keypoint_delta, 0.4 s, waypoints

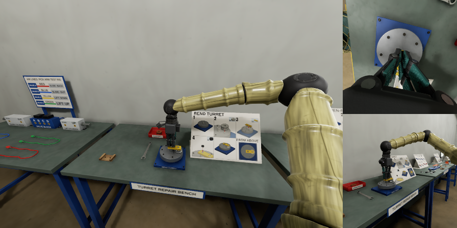R -1 423 576, -1 100 1, 21 -1 98, 6. Base. Camera 533, 0 37 93, 100 0 0

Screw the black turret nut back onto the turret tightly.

R498502500501501505501501492 B500500500
